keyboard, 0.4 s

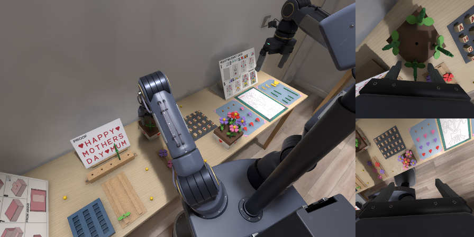R 418 402 710, 0 100 0, 95 0 30, 110. L -126 803 712, 0 100 0, 99 0 -10, 70. Base. Camera 924, 3 73 69, 100 -4 0

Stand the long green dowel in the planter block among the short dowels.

L> a9 r62 s12 q3
